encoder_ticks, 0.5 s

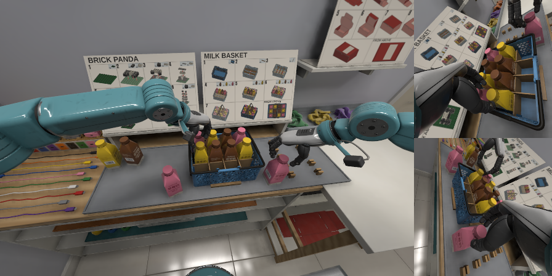R joints 78 92 -72 129 92 -50 -6, 407 -317 142, 0 0 -100, 74 67 0, 46, tips 15 16 125, 21 77 125, 4 77 125. L joints 102 18 -90 99 69 -59 36, 515 -49 172, 5 1 -100, -64 77 -2, 46, tips 15 -16 124, 21 -77 125, 4 -78 125. Torso joints 255. Camera 170 -15 513, 71 -13 -69, -18 -98 0
2939,3092,1227,3514,3092,1479,1979,46,15,16,125,21,77,125,4,77,125,3209,2255,1021,3171,2828,1374,2461,46,15,-16,124,21,-77,125,4,-78,125,255

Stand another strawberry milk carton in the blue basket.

2936,3091,1225,3513,3089,1482,1979,46,15,17,124,21,77,125,4,77,125,3233,2391,1051,3210,2923,1363,2350,47,15,-16,124,21,-77,125,4,-78,125,256
